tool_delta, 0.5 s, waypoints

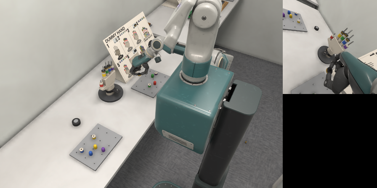R -13 912 1042, -1 100 0, -100 -1 -9, 8, tips 18 31 106, 18 62 108, 7 45 65, -10 41 58, -21 41 52. Base. Camera 1809, 0 71 70, 100 0 0

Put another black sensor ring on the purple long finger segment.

R476595402499498568492t500502499i501495498m500500500r500500500l500500500 B500500500
